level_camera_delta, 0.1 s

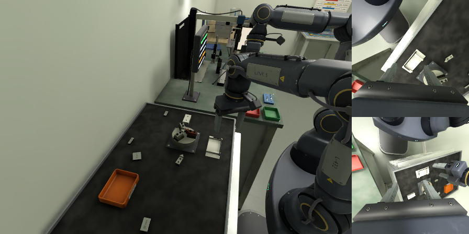R 292 337 723, -14 91 -39, -37 -42 -83, 67. L 194 438 529, 0 100 0, -96 0 -29, 72. Base. Camera 1530, 2 60 80, 100 -3 0

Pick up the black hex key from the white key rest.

R465507466480493509460 L496535501500535500460 B500500500
